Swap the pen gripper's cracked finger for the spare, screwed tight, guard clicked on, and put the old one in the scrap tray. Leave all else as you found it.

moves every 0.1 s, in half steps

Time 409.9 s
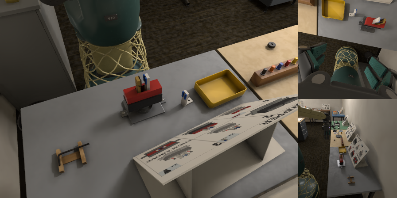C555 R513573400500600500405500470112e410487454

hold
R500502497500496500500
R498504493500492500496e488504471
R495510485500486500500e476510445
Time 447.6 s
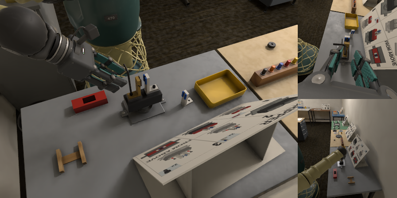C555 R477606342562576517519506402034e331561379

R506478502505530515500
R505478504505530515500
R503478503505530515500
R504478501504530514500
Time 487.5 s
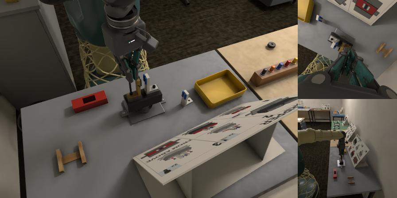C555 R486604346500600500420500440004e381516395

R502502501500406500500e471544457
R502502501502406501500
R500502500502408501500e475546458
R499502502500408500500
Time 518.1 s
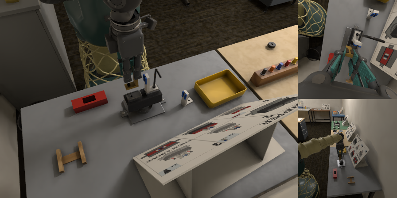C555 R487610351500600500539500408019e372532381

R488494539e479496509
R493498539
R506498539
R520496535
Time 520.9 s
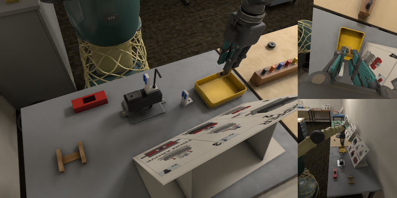C555 R563617368500600500539500408019e445540385

R524536502e524520499
R519534503e520518498
R516526503e514514499
R513518503
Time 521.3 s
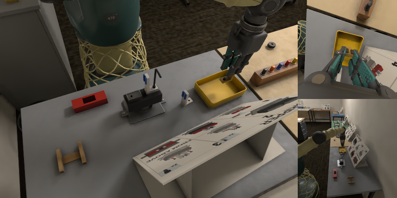C555 R567623369500600500539500408019e450544385

R509514502
hold
R500502500
hold
hold
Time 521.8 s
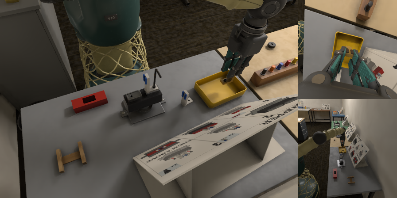C555 R568625369500600500539500408019e451545385

R500504500
R500512500
R500520500
R500526500
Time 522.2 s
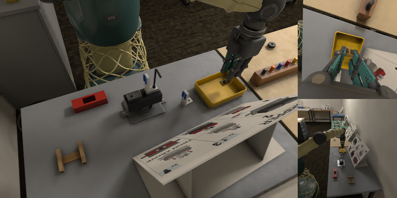C555 R568627369500600500539500408019e451546385

R500528500
R500526500
R499522502
R499518502
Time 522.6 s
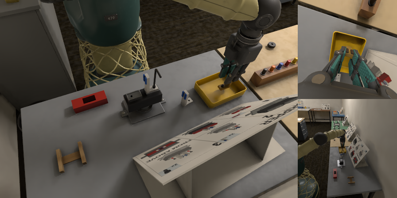C555 R568633369500600500539500408019e452547384

R500512500e498508493
R500508500e500508494
R500508500e500504497
R500506500e501504498
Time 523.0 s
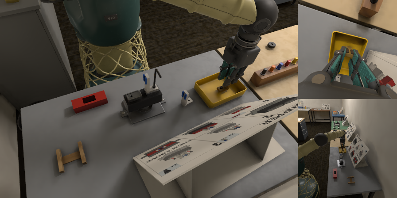C555 R568636369500600500539500408019e452549383

R500504500
hold
R500500500
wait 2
R500500500
hold
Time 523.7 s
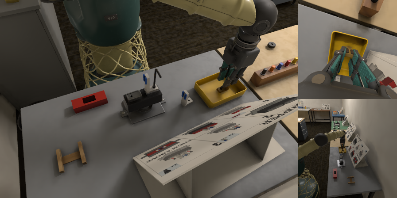C555 R568636369500600500539500408019e452549383

R500502500
R500502500500500500519
hold
hold
hold
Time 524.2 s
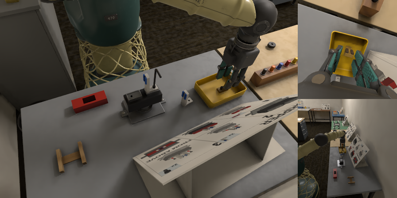C555 R568637369500600500539500408038e452549383

R500498500
R500494500
R500488500
R499480502
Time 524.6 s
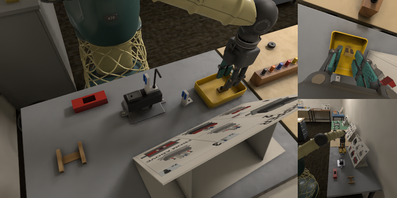C555 R568635369500600500539500408038e452549383

R499476502
R499472502
R502470501
R502470501
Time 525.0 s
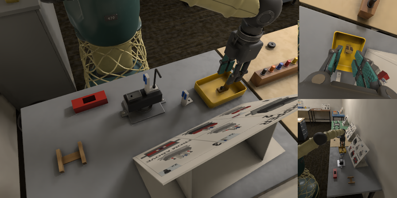C555 R568630369500600500539500408038e451546384

R499474502
R498484499
hold
hold
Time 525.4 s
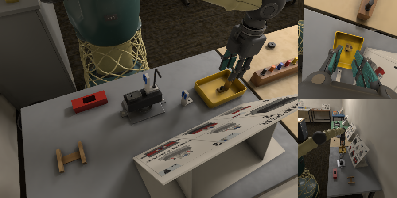C555 R567626369500600500539500408038e451545385

hold
R497498500500506500500e497502497
R496498499500512500500e494498498
R494500498500518500500
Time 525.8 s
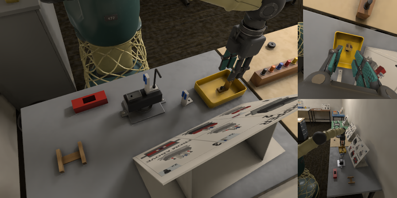C555 R567626369500600500536500407038e450545385

R491500498500522500500
R488500498500528500500
R487498494500534500500
R487498494500536500500e491486508
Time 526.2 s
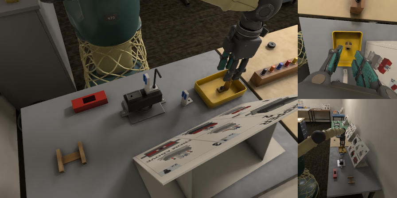C555 R565626368500600500515500401038e449541386

R487498494500536500500e490488505
R485498495500536500500e491484508
R485498495500536500500e492482509
R485500495499536502500e494484510
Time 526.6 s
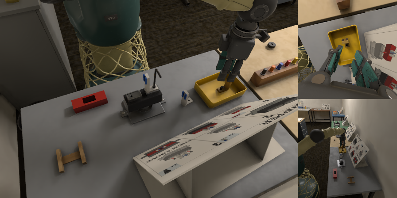C555 R562626367500600500487500401038e447538388

R487500494500536500500
R487498494500534500500
R485498493500534500500
R485498493500536500500
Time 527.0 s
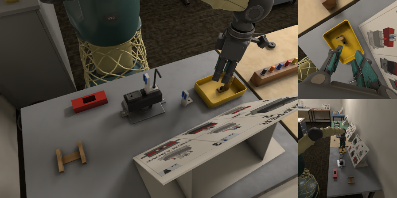C555 R559626365500600500462500408038e446535390

R485500493500536500500
R485498495500536500500
R485498495500536500500e495486509
R487498494500536500500
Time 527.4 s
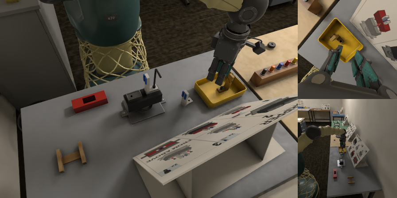C555 R555625364500600500438500422038e445531393

R485500493500536500500
R485500495499536502500
R485498495500534500500
R485498495500534500500
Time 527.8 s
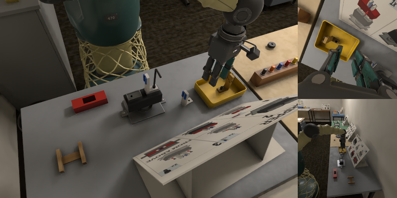C555 R553626363500600499421500439038e444527396

R484498494500536500500e495486512
R485500495500536500500
R485500495500536500500
R485498495500536500500
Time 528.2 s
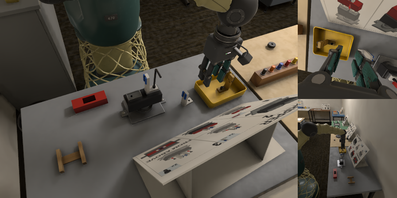C555 R549625362500600500406500465038e444524400

R487498494502536501500
R485500493502536501500
R485500493500536500500
R485498495500534500500e498488514
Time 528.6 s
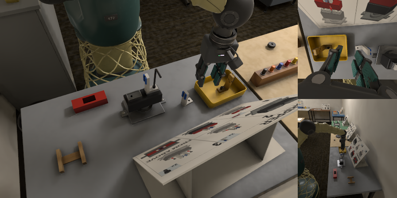C555 R546625360500600500401500488038e444521404

R487498494499534502500e500490513
R488500492499536502500
R487500494500536500500
R485498495500536500500
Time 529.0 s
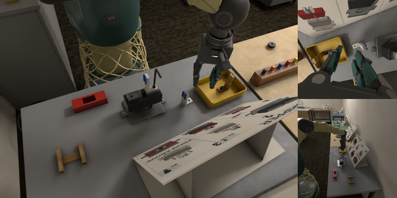C555 R544625359499600500401500515038e445518407

R484498494500536500500
R485498495500536500500
R485500495500536500500
R487498494500536500500
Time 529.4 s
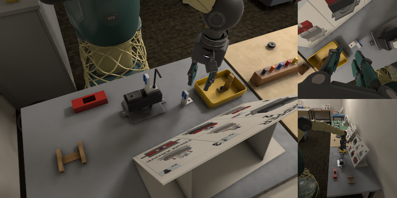C555 R540625358500600500410500544038e446516411

R485498493500536500500e503492515
R487500494500534500500e503492515
R484500494500534500500e506492518
R485498495499536502500e507490519
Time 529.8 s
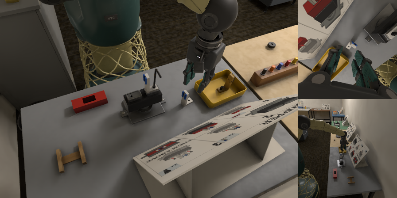C555 R537625356500600500425500566038e447514415

R485500495499536502500e509492518
R488504495500530500500
R491508495500524500500
R493510496500520500500
